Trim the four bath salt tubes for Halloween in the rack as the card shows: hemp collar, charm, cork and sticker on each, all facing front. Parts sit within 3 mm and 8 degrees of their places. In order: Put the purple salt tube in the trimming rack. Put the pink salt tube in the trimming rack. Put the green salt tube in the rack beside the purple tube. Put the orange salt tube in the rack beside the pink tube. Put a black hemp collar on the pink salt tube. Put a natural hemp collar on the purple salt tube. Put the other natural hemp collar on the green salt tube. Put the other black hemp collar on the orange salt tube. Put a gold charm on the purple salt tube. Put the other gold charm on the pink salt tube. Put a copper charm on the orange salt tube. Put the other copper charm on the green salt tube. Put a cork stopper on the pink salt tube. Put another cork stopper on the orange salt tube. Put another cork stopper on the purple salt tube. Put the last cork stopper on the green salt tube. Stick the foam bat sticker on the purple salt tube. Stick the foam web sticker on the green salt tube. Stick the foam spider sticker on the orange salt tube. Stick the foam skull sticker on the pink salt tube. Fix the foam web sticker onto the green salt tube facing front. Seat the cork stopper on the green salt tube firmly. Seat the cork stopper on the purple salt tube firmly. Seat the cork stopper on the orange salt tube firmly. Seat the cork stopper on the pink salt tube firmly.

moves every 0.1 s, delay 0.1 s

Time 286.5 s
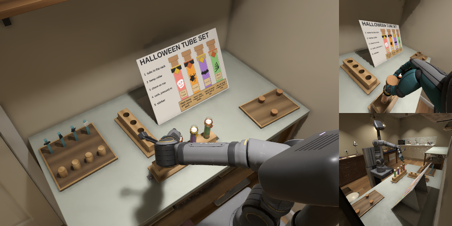C548 R503695392461586533564500577013t513521604i514556605m506538553e579636334

R499508501
R499508502
R499508502
R499509503
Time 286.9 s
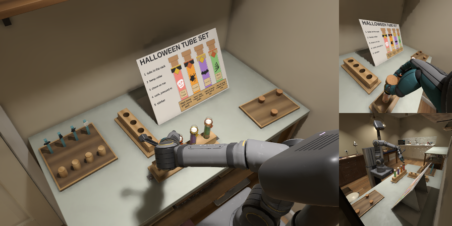C548 R502697392460585533564500577013t515521604i514556605m506538553e578636334

R501499501t498517495i502482494
hold
hold
R501497500
